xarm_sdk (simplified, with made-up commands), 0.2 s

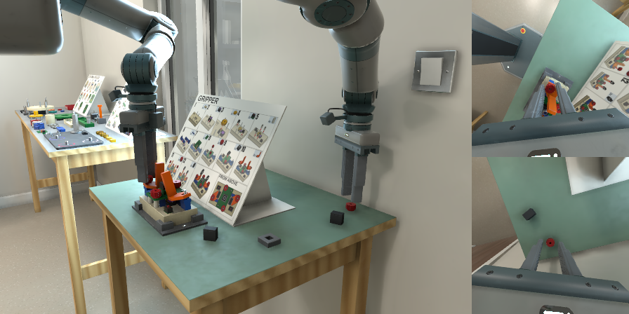R 725 -251 43, 0 0 -100, 39 92 0, 40. L 311 47 90, 0 -1 -100, 80 60 -1, 30. Base. Camera -1 -802 367, 55 80 -25, 83 -56 0
right.set_servo_cartesian([724.6, -250.9, 43.3, 179.9, -0.1, 157.0])
right.set_gripper_position(266)
left.set_servo_cartesian([310.8, 46.6, 90.4, -179.7, 0.2, 127.2])
left.set_gripper_position(197)
base.move(0.0, 0.0, 0.0)

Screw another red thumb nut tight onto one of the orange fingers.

right.set_servo_cartesian([724.5, -251.1, 43.2, 179.9, -0.1, 157.0])
left.set_servo_cartesian([310.6, 46.8, 89.8, -179.9, 0.1, 162.2])
base.move(0.1, -0.1, 0.0)
